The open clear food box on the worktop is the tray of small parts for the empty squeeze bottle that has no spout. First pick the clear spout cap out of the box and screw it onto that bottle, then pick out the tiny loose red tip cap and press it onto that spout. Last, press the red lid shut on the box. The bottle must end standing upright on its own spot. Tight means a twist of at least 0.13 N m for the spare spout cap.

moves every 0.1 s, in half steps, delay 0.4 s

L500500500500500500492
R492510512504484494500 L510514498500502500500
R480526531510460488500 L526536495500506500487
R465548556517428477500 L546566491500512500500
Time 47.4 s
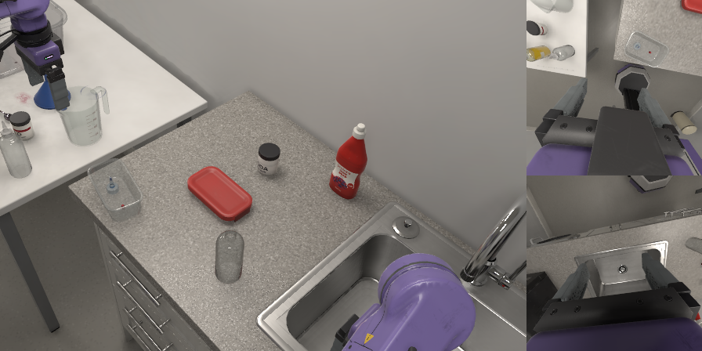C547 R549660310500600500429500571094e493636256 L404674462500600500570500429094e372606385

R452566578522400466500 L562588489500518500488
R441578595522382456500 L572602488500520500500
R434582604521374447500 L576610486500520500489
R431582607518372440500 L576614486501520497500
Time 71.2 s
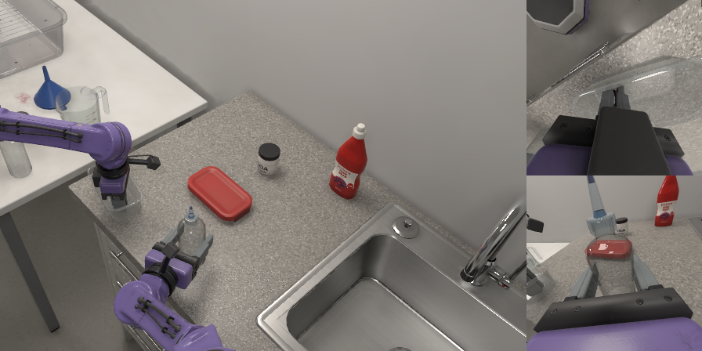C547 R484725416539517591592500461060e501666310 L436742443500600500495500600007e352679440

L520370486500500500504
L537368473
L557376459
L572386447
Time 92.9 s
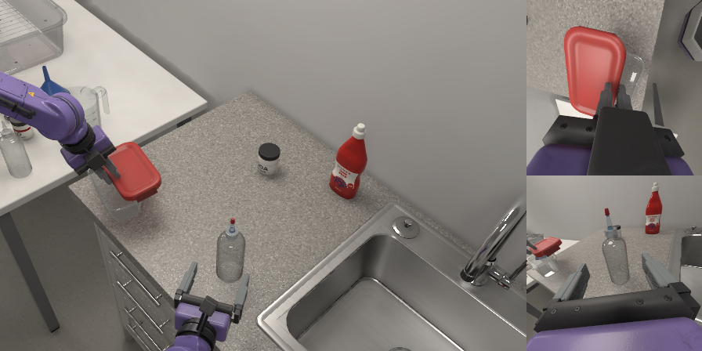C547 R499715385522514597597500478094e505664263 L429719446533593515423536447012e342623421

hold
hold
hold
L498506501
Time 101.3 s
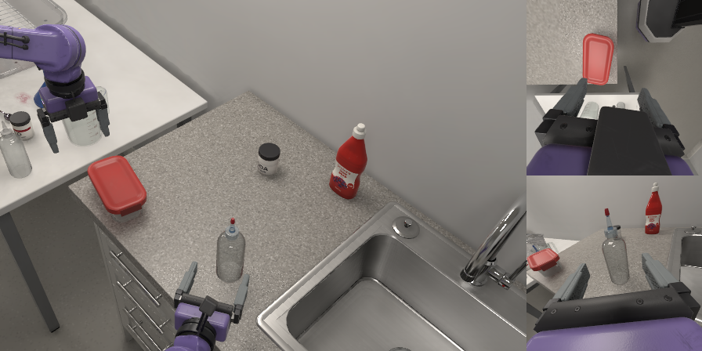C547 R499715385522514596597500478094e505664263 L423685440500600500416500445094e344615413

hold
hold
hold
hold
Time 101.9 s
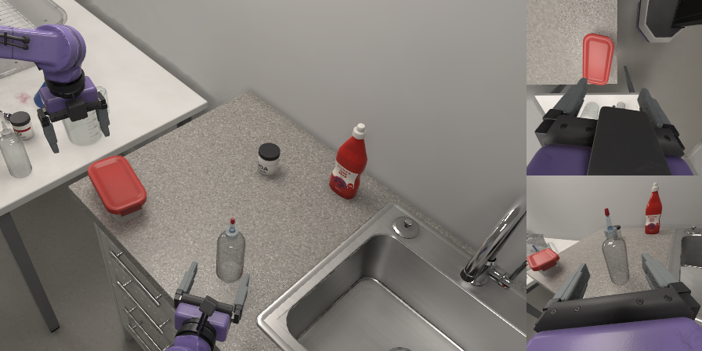C547 R499715385522514596597500478094e505664263 L423685441500600500416500445094e344615413

done
